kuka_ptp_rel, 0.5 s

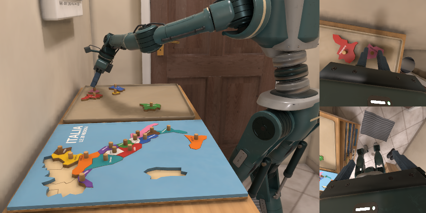R joints 96 34 -61 118 -69 115 -90, 331 -120 331, 0 0 -100, 0 -100 0, 110. L joints 64 43 -64 52 -133 72 -115, 619 498 50, 25 36 -90, 82 -57 0, 27. Torso joints 442. Base. Camera -607 1014 375, 77 -55 -32, -59 -81 0

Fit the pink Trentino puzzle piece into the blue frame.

L: PTP_REL {A1 -0.76, A2 -0.63, A3 -0.26, A4 -1.27, A5 -0.12, A6 -1.45, A7 0.05}
